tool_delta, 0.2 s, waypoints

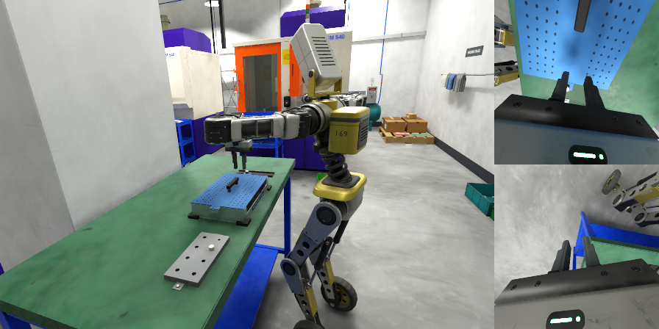R 348 331 1549, 0 100 0, 9 0 -100, 24. L -52 366 1079, 0 100 0, -94 0 33, 30. Base. Camera 478, -2 32 95, 100 5 0

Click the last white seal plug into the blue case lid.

R500500500 L558514496500500500500 B500500500
